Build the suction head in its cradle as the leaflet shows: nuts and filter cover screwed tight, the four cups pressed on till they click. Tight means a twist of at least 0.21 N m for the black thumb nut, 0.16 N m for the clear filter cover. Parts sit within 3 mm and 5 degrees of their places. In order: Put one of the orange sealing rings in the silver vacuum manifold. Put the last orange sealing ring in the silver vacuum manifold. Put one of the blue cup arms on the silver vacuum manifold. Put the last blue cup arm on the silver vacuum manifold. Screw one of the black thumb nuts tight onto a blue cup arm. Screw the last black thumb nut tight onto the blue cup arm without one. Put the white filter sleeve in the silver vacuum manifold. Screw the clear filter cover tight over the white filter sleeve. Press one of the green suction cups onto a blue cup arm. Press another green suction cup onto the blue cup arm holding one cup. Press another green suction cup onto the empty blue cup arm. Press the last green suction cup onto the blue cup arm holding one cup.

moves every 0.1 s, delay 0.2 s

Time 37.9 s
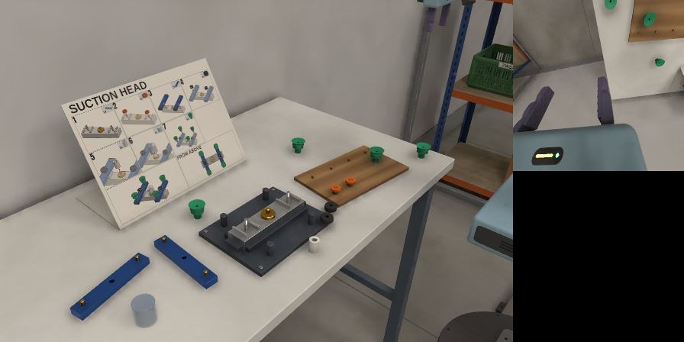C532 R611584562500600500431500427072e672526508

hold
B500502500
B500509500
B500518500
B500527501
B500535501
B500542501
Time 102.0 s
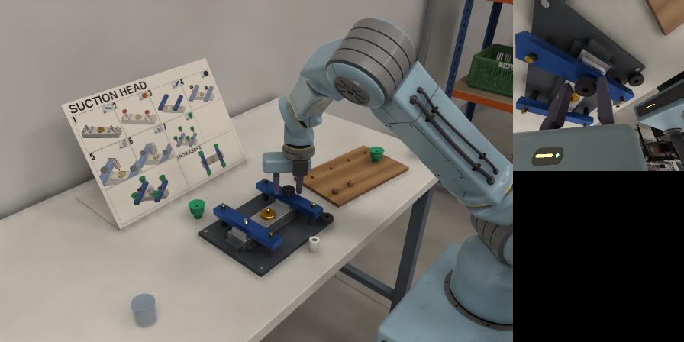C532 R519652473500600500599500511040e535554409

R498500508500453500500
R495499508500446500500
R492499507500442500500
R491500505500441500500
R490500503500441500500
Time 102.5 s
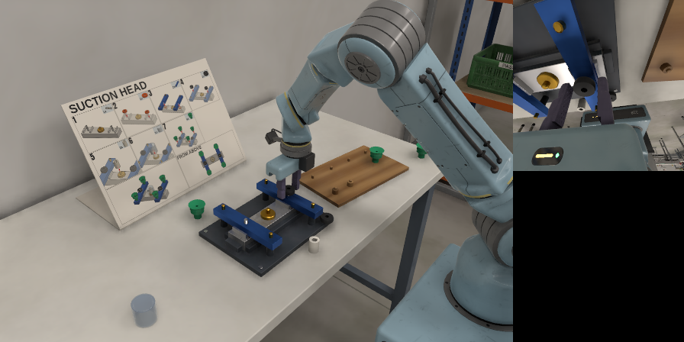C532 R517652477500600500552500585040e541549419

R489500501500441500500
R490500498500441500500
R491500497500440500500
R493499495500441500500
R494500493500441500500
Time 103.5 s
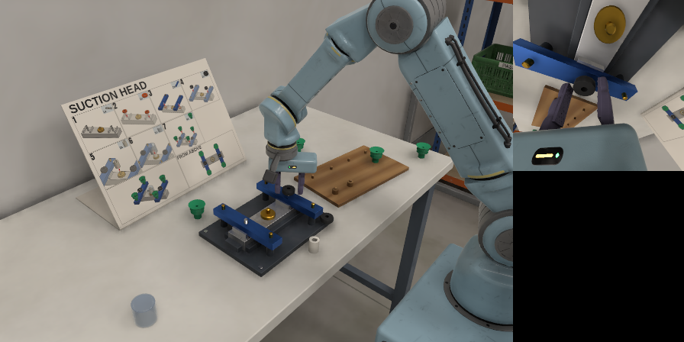C532 R509652473500600500401500486040e554543437

R506500492500441500500
R508501493500441500500
R508500495500441500500
R509499498500440500500
R510499499500441500500
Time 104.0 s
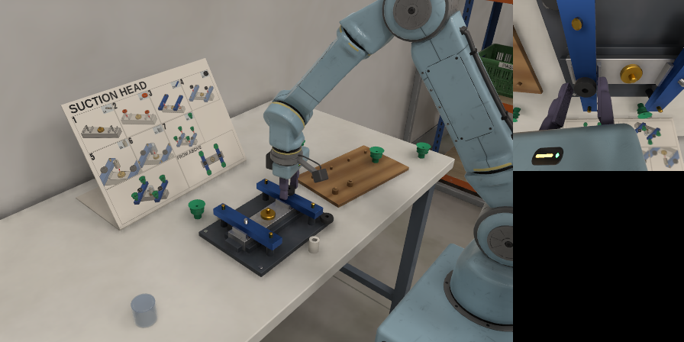C532 R513652468500600500470500405040e562541443

R510500501500443500500
R509501503500443500500
R507500506500445500500
R506500507500444500500
R504500508499444500500
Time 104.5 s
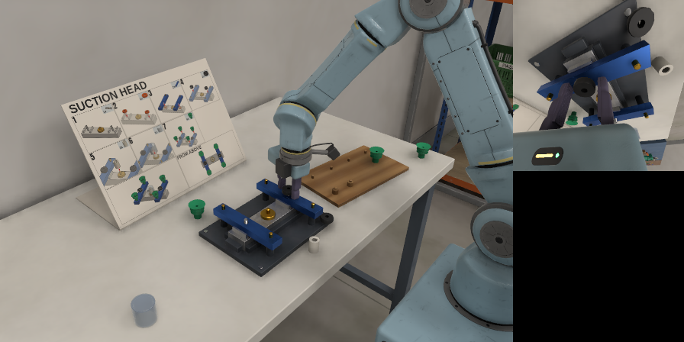C532 R517652470500600500571500429040e570541451

R503500508499446500500
R501500508500447500500
R497499507500448500500
R495500506500452500500
R497501504499471500500
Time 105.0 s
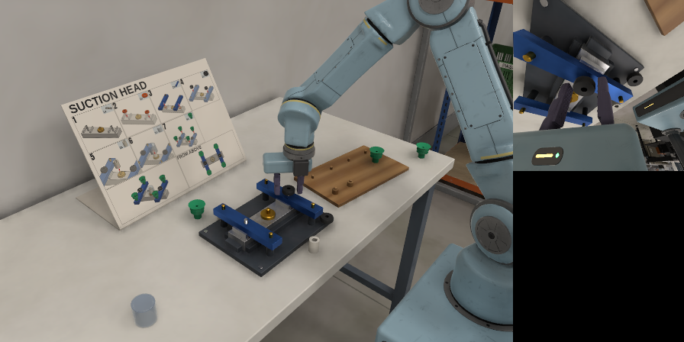C532 R518652474500600500597500525040e576544462

R499500501499491500500
hold
hold
R500500500500501500483
hold
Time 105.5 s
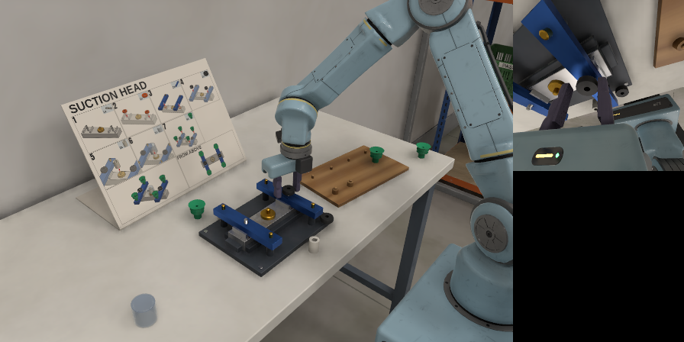C532 R518652475500600500587500550040e577546465

hold
hold
hold
hold
R501500500500505500492
R501500497500525500500
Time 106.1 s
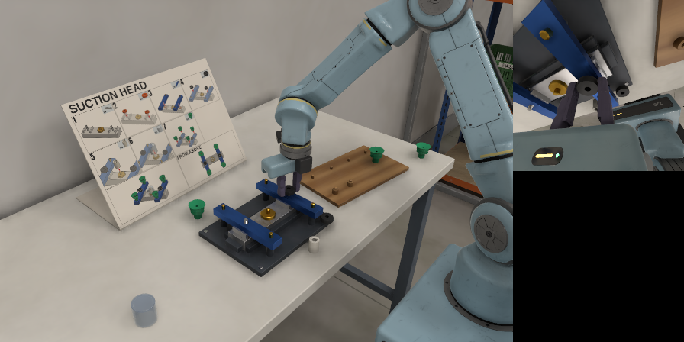C532 R517652475500600500587500549029e577546465

R500500494501545500500
R499500493501553500500
R498501493500554500500
R496501494500556500500
R495501494500556500500
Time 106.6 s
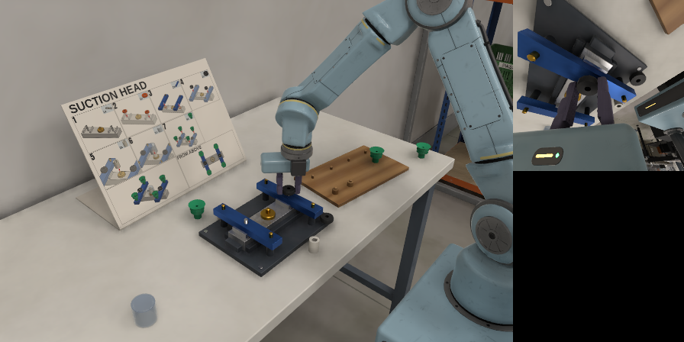C532 R518652472500600500599500484028e572543457

R495501495500557500500
R494501496500559500500
R494501498500558500500
R494500499500559500500
R494500501500559499500
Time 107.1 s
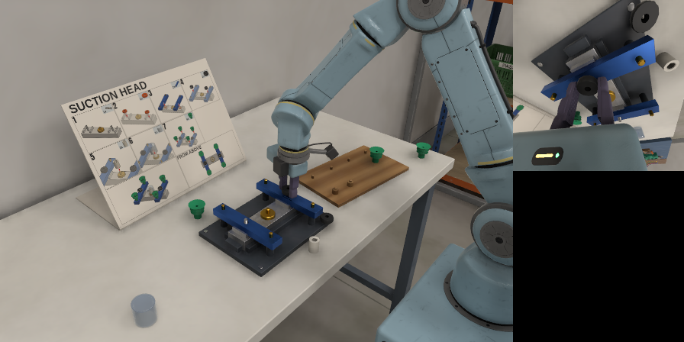C532 R515652470500600500532500405028e566541448

R494500502500558499500
R494500504500559500500
R495500504500560500500
R497500505500559500500
R498500506500559500500
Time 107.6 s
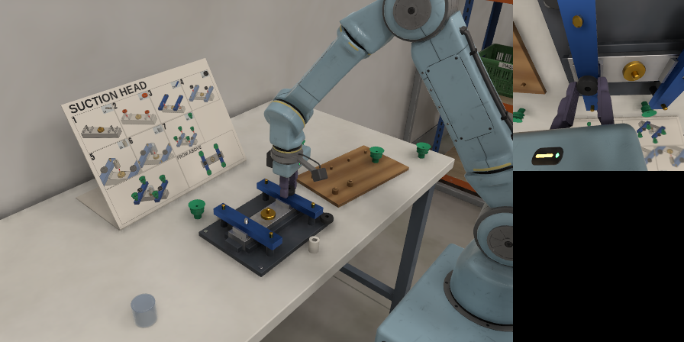C532 R511652471500600500428500431028e558542440

R500501507500559500500
R501501507500560500500
R502501506500560500500
R503501505500559500500
R504501504499559500500
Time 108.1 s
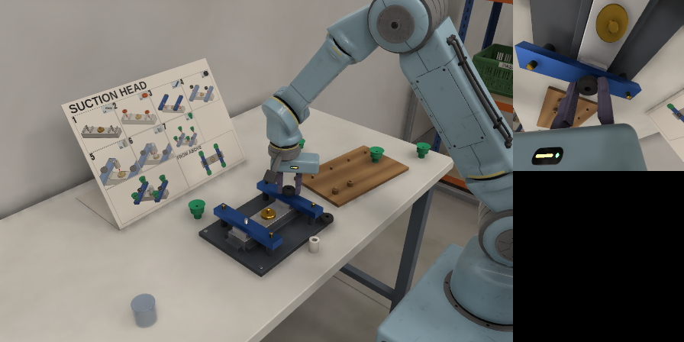C532 R511652474500600500406500535028e551544432

R505501503499559500500
R506501501500559500500
R506501500500558500500
R507501498500559500500
R507501497500559500500
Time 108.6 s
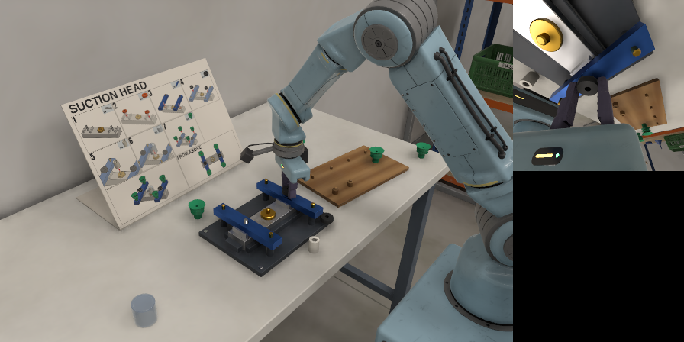C532 R514652477500600500491500600028e545547424

R507501495500559500500
R506501494500559500500e486510479
R505500493500558500500
R503500493499558500500
R502500495499542500500
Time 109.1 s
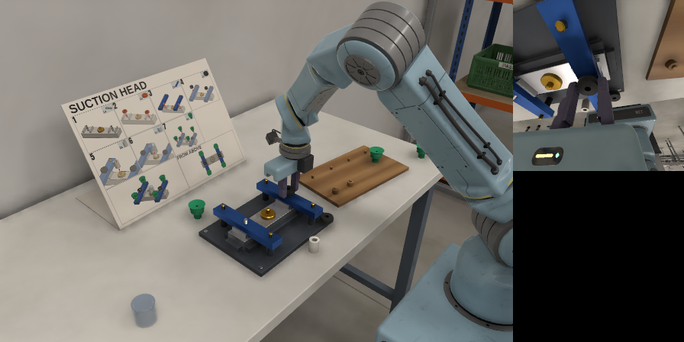C532 R517652475500600500586500551028e537552412

R501500498500517500500
R500500500500503500500
hold
R500500500500500500514
R500500500500500500511
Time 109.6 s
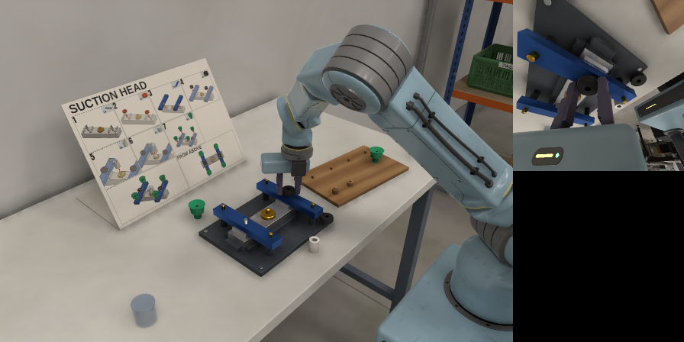C532 R518652473500600500600500505028e533555407

hold
hold
R500500500
R502500500
R503500501e498503498
R503500503500487500500e497503500
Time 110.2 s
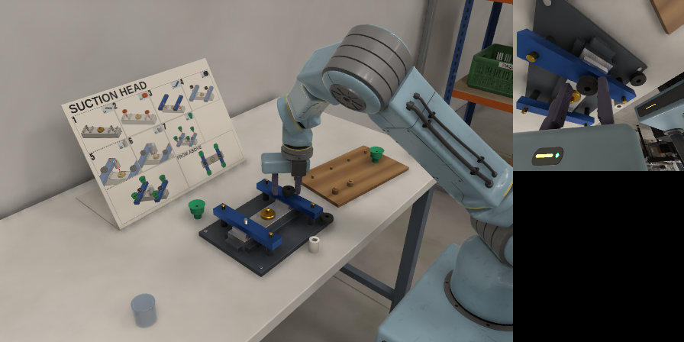C532 R518652473500600500600500505039e533555407

R500501505500470500500
R499500507500460500500
R497500507500451500500
R494500507500445500500
R492499506500442500500
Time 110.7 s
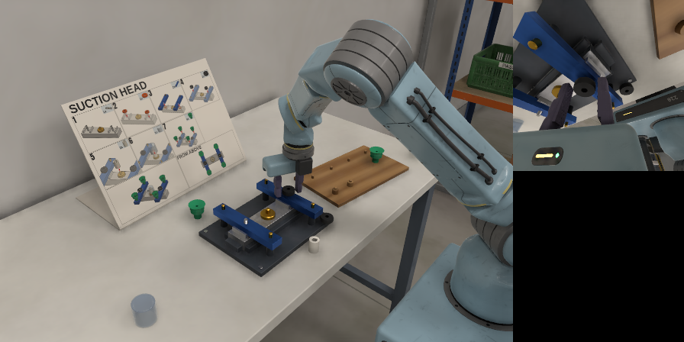C532 R518652475500600500586500550039e536552413

R491499505500441500500
R491500502500441500500
R490500500500441500500
R490500497500441500500
R491500496500441500500
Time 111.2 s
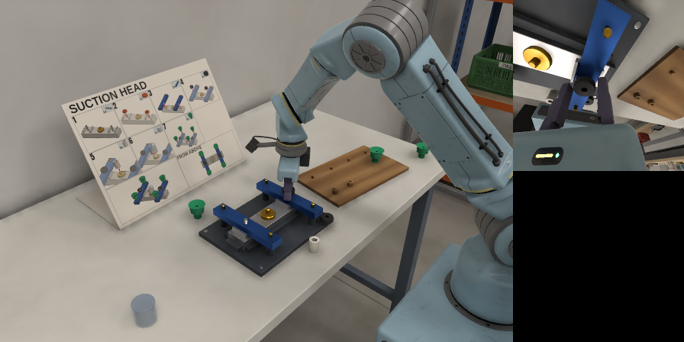C532 R514652478500600500494500600039e544547425

R492500494499441500500
R493500493499441500500
R496500492500442500500
R498500491500441500500
R501499491500441500500
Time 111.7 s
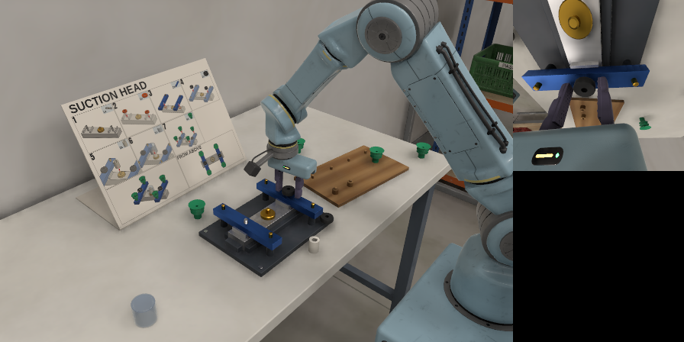C532 R509652475500600500407500537039e550544433

R503499490500441500500
R504499491500442500500
R505500493500441500500
R507501495500441500500
R509500497500441500500
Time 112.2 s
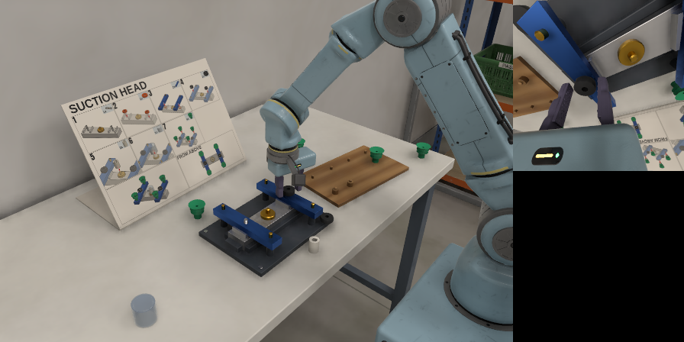C532 R510652470500600500426500432039e558542440

R510500498500442500500
R510500500500442500500
R509500502500443500500
R509500503500443500500
R508500504500444500500
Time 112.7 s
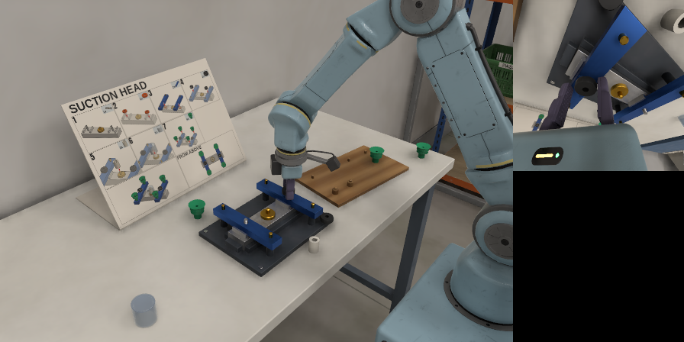C532 R515652469500600500529500404039e566540448

R506500506500443500500
R504500507499445500500
R501500509499447500500
R499500509500448500500
R497500508500447500500
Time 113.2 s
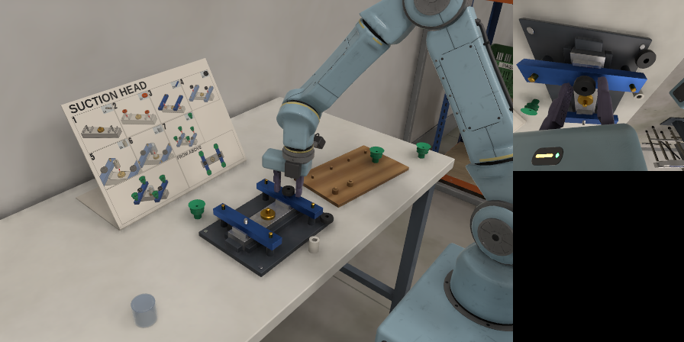C532 R519652472500600500598500479039e573542457

R496500505500455500500
R497500503500475500500
hold
hold
R500500500499500500483
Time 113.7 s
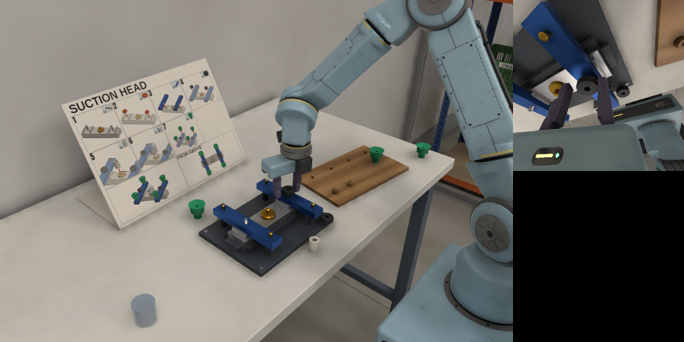C532 R517652475500600500587500549039e576545463

hold
hold
hold
hold
hold
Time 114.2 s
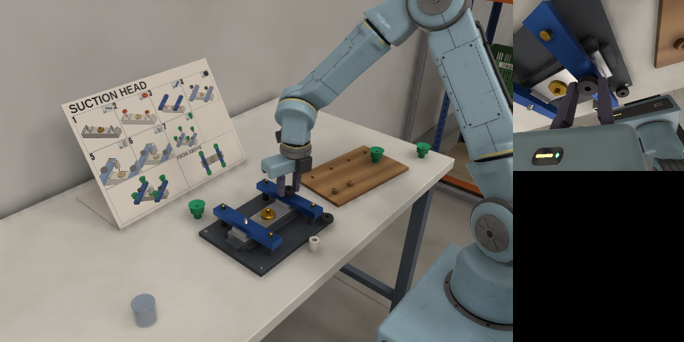C532 R517652475500600500587500550029e576545464

R501500500500502500492
R501500498500519500500
R501500495500541500500
R500501493500553500500
R499501493501556500500
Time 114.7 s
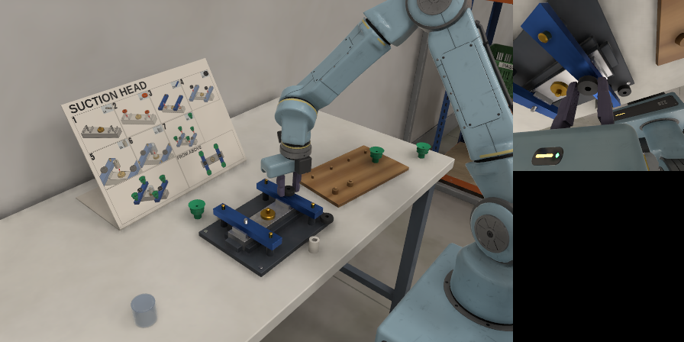C532 R517652474500600499595500531028e574544461

R498501493501555500500
R497502493500554500500
R496502494500555500500
R494501495500556500500
R493501496500558500500
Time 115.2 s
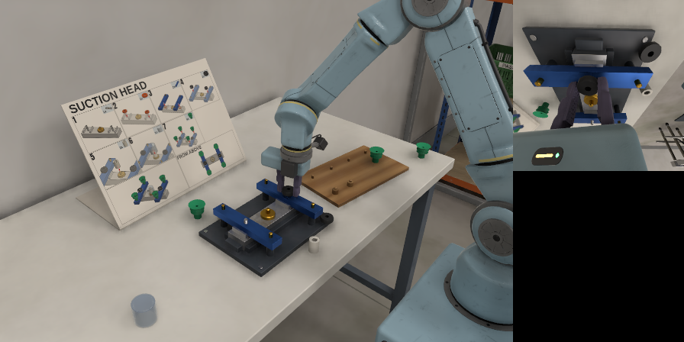C532 R517652470500600500574500433028e568541451

R493501498500557500500
R493502499500558500500
R493502501500558500500
R493502502500557500500
R494502504500557500500
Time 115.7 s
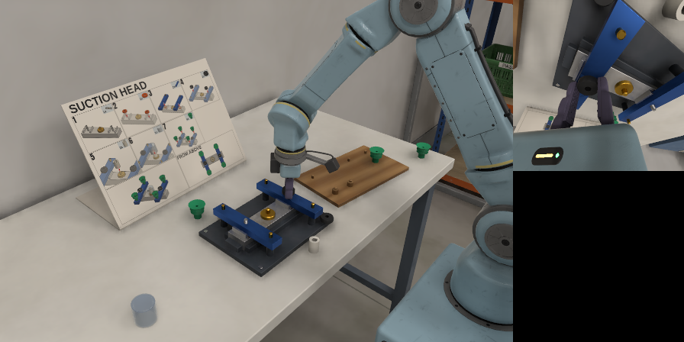C532 R513652469500600500474500403028e561541442

R495502505500557500500
R497502505500558500500
R498502506500558500500
R500502506500559500500
R501502506500558500500
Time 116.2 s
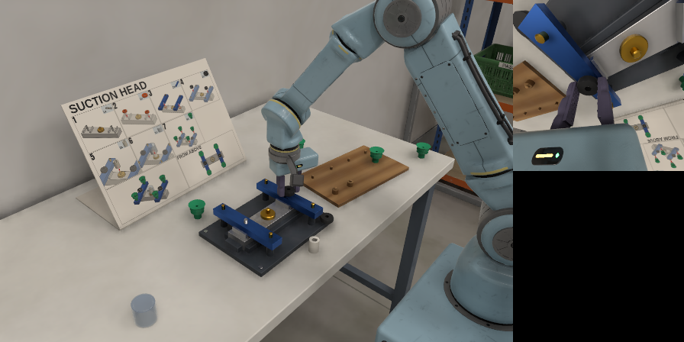C532 R511652472500600501402500479028e554543435

R503502506499558500500
R504502505500558500500
R506502504500558500500
R507502503500558500500
R507502502500558500500
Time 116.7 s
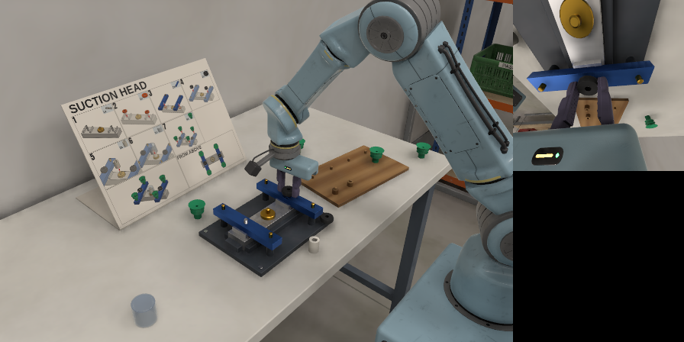C532 R512652476500600500436500577028e547545428

R508502501500559500500
R508502499500558500500
R507502497500559500500
R506502495500558499500
R505502494500559499500
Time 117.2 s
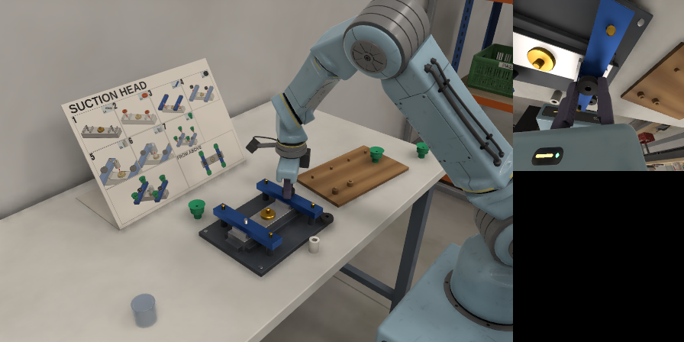C532 R515652476499600500539500592028e540549418

R503502493500559500500
R501502494500549500500
R500502495500531500500e484519481
R500502496499518500500e485518484
R499501497499510500500e489514489
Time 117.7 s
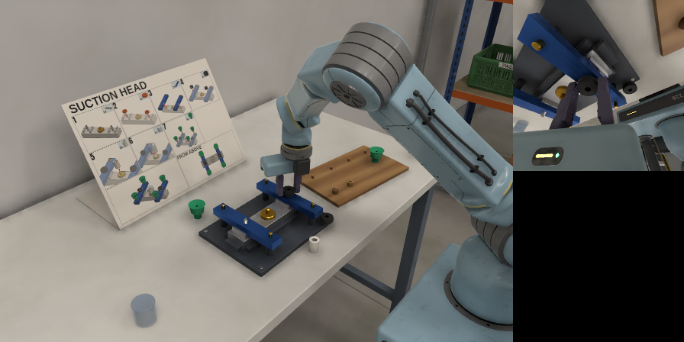C532 R518652474500600500598500519029e531558406

R499501499500505500500
R499501499500502500500
hold
hold
R500502499500504500500e495507496
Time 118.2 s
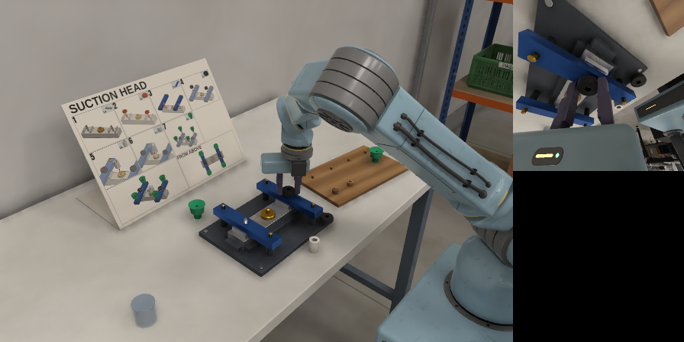C532 R518652473500600500600500505028e528561403

R500502499500507500500e492510494
hold
hold
hold
R499502499499503500500e495507497
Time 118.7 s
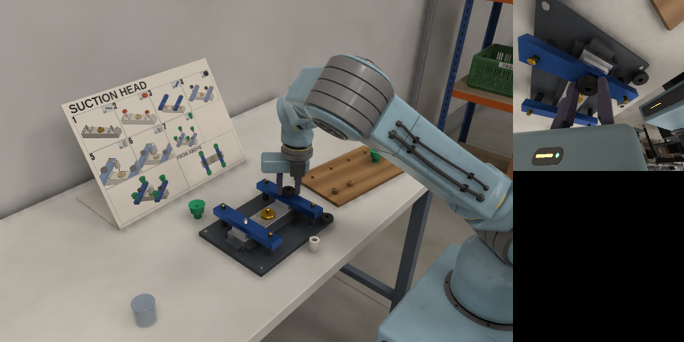C532 R518652473499600501600501499028e526563401

R499502498499506500500e493511494
R499502499500505500500
hold
hold
R499502499499504500500e496506497
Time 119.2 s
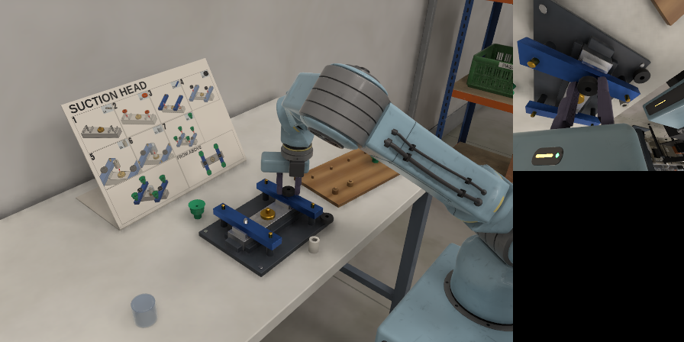C532 R518652473499600500600501493028e525566399

R499502498499506500500e494510495
R499501498500505500500
hold
hold
R499501499499501500515
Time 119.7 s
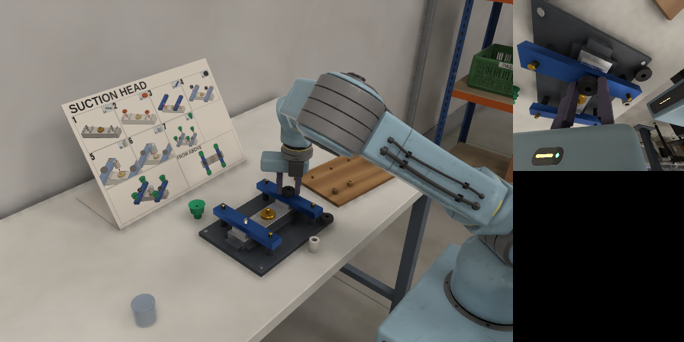C532 R518652473500600501599500488028e523569398

hold
hold
hold
R499500499
R500492499e499502496
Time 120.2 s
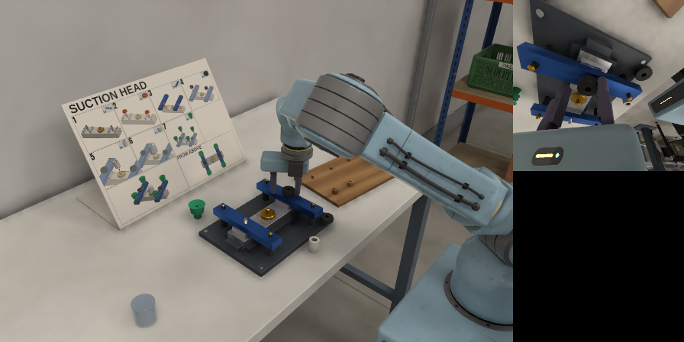C532 R518652473500600500599500487043e523569398

R502484499500497500500e499503492
R506486497500483500500e501500491
R510494495500468500500e509488498
R511499495500457499500
R511500496500450499500
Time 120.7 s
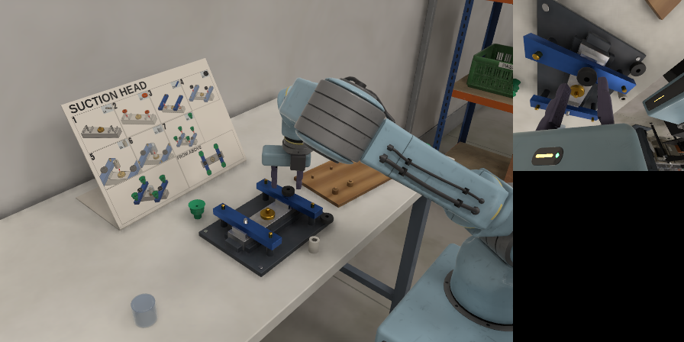C532 R519647472499600500600500504043e525567395

R511502496499448500500
R511503495499448500500
R511504495500449500500
R511504495500450500500e527473521
R510504496500451500500e527476523
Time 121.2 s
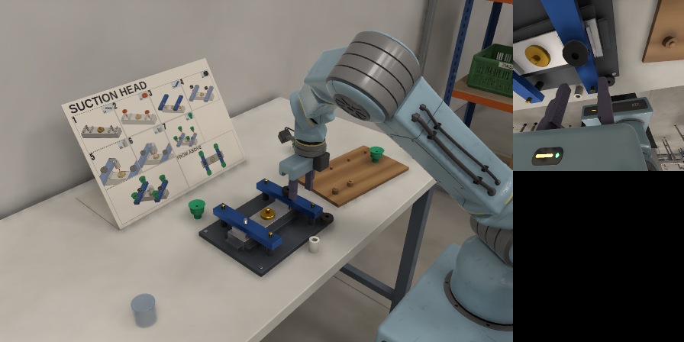C532 R525648469500600500555500584043e538551403

R509505497499450500500
R509506496499450500500
R509507495500453500500
R508512496500470500500
R506518498
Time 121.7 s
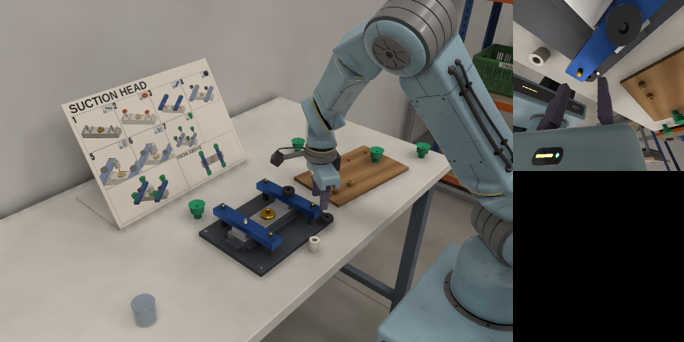C532 R531651467500600499464501593043e550541414

R504514500500499499500
hold
hold
hold
hold
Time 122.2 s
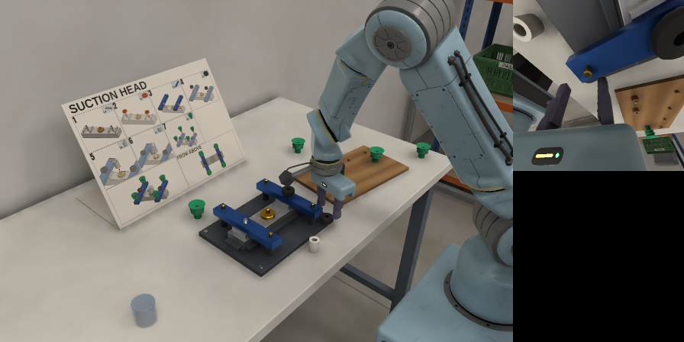C532 R533657466501600500448501585043e549542417

hold
hold
R500505500
R500510501
R500512501
R500510499
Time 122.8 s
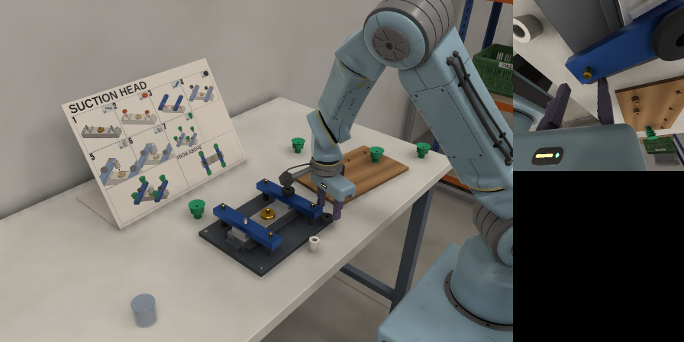C532 R533659466501600500448501586043e547543418

R501509499
R501508499
R501505498
R502503497
hold
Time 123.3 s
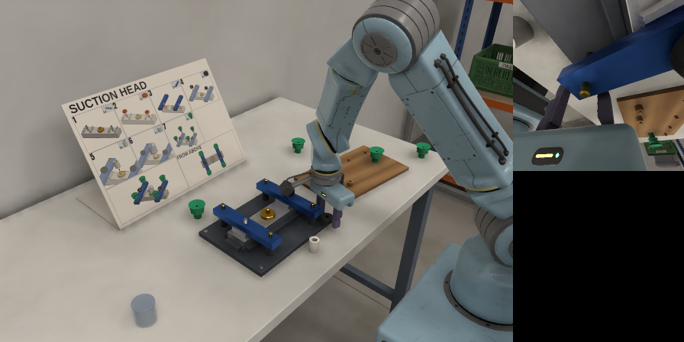C532 R533664465501600500448501585043e545545420

hold
hold
R500499500500500501479
hold
R500500500
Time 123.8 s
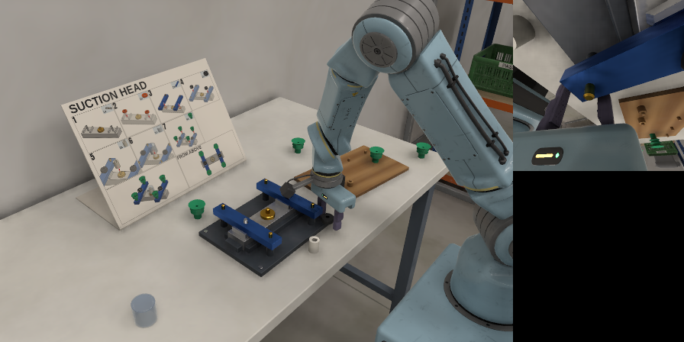C532 R534664465500600500448500585041e545545421

hold
hold
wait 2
R500501500500500500490
hold
hold
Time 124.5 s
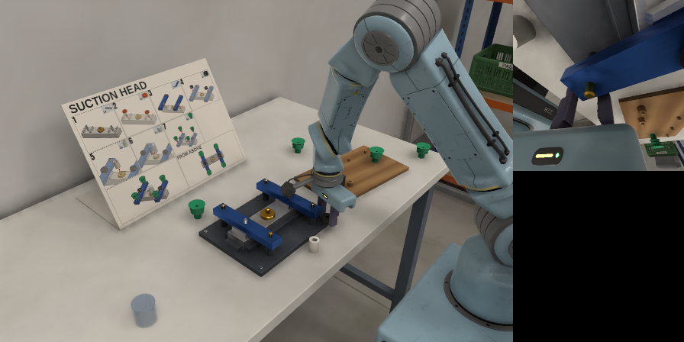C532 R534664465500600500448500585029e546545421

hold
hold
R505498501
R508493502
R507480501
R500469499500499500500
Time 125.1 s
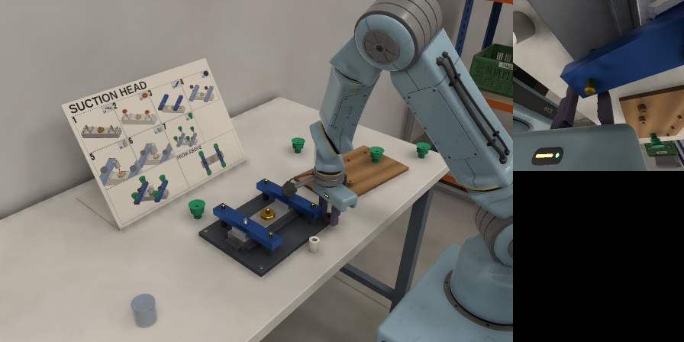C532 R536662465500600500448500585028e547544421

R489468496500494499500
R480475494500487499500
R482485494500472500500
R488491495500457500500
R491494497500451500500
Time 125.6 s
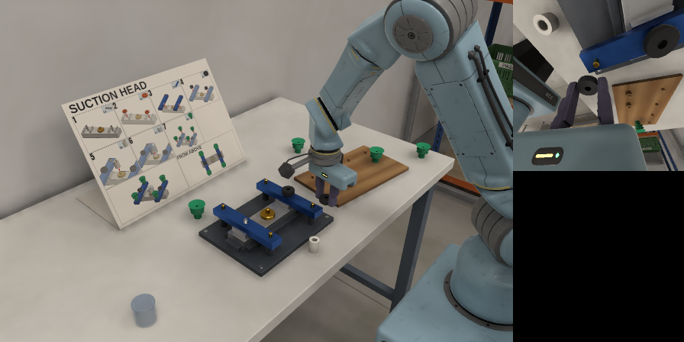C532 R530648463501600500429501570028e556538414

R489495496499449500500
R489496496499450500500
R489497497500449501500
R489496497500450501500
R488496496500450500500
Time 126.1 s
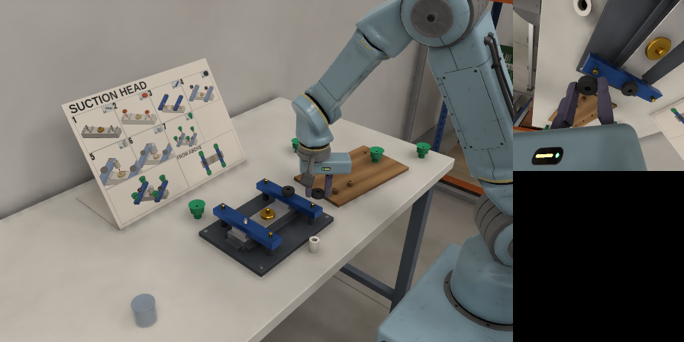C532 R524646461500600500402500483028e561535420

R486497495500450500500
R485497494500450501500e500501506
R486497495500450500500
R485497495500450500500
R485497495499449500500
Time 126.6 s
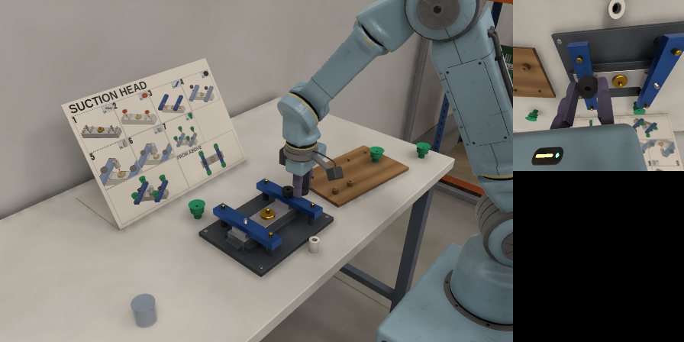C532 R517644459501600500458500409028e563535424

R485496495499449501500
R485495494500450501500
R485495494500450500500
R485496494500449500500
R485496494500449501500
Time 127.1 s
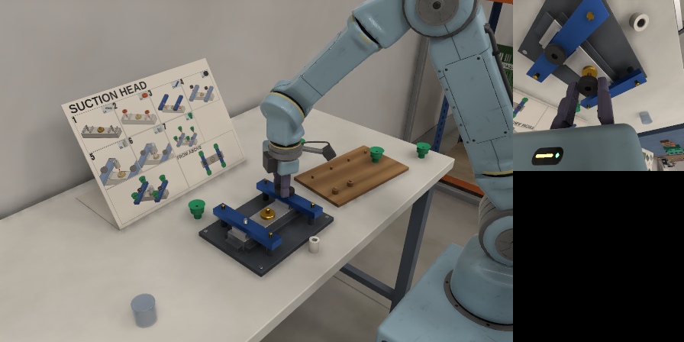C532 R508642456501600500550499414028e563536430

R486497495500449501500
R486498495499449500500e496504509
R488499497499450500500
R490499497500450500500
R492499498500450501500
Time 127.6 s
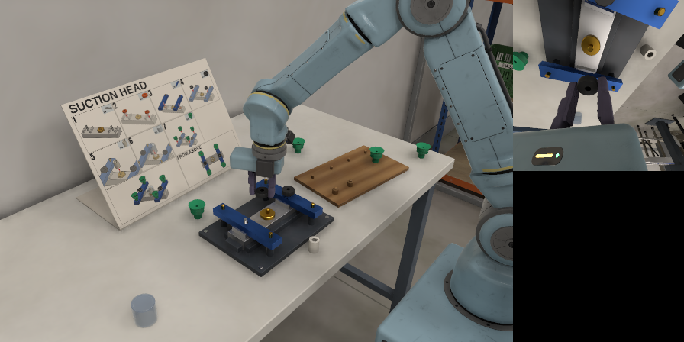C532 R501640453501600500600499494028e561538435

R491500497499450500500
R488503496500459500500
R484507494500469500500
R487514494500483500500
R493518497
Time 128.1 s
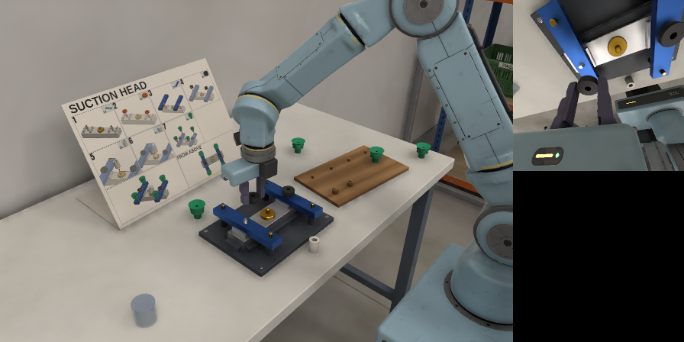C532 R495641451500600500573500568028e559542442

R497512499
hold
R500500500
hold
hold
hold
